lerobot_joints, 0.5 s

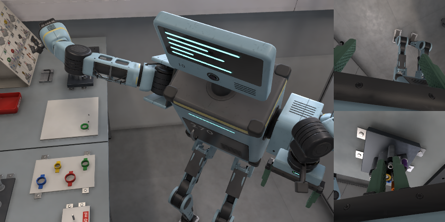R joints 140 58 80 60 65 92 80, 58 -802 89, -14 15 -98, -32 -94 -10, 14. L joints 31 128 30 129 -43 85 -133, 319 292 244, 0 0 -100, 0 -100 0, 110. Torso joints 366. Base. Camera 909 260 951, -65 -38 -66, -53 85 3
{"right_j1.pos": 140.4, "right_j2.pos": 58.4, "right_j3.pos": 80.5, "right_j4.pos": 59.6, "right_j5.pos": 65.4, "right_j6.pos": 92.4, "right_j7.pos": 79.6, "right_grip.pos": 12, "left_j1.pos": 30.7, "left_j2.pos": 128.2, "left_j3.pos": 29.6, "left_j4.pos": 129.1, "left_j5.pos": -42.8, "left_j6.pos": 85.4, "left_j7.pos": -132.7, "left_grip.pos": 100, "t1.pos": 365.9, "forward.pos": 0.0, "left.pos": 0.0, "turn_left.pos": 0.0}

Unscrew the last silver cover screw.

{"right_j1.pos": 135.8, "right_j2.pos": 59.6, "right_j3.pos": 79.7, "right_j4.pos": 58.6, "right_j5.pos": 70.0, "right_j6.pos": 95.1, "right_j7.pos": 121.7, "right_grip.pos": 12, "left_j1.pos": 30.8, "left_j2.pos": 128.2, "left_j3.pos": 29.7, "left_j4.pos": 129.1, "left_j5.pos": -42.8, "left_j6.pos": 85.4, "left_j7.pos": -132.7, "left_grip.pos": 100, "t1.pos": 365.9, "forward.pos": -0.1, "left.pos": 0.1, "turn_left.pos": 0.0}
